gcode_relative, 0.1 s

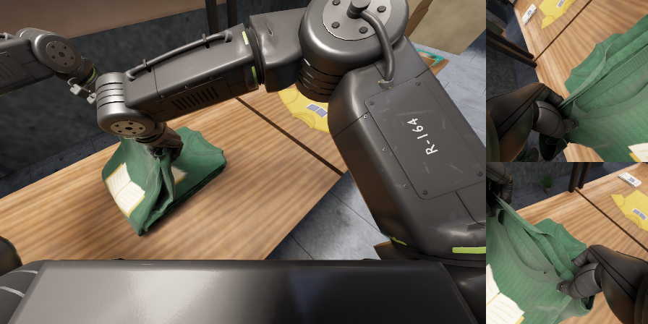R 376 223 1041, -19 45 -87, 80 -44 -40, 2, tips 13 32 105, 17 46 106, 3 46 105, -11 40 103, -23 41 92. L 511 363 1041, -18 28 -94, -71 62 32, 2, tips 16 -32 104, 18 -47 106, 4 -46 105, -11 -42 103, -23 -42 92. Base. Head 0 56. Camera 123 4 1384, 56 0 -83, 0 -100 0

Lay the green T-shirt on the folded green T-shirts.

T1 G91 G1 X4.1 Y-4.1 Z-5.8 A0.4 B0.6 C-0.4 S0.0
T2 G91 G1 X4.4 Y-3.8 Z-5.9 A0.6 B0.7 C0.0 S0.0
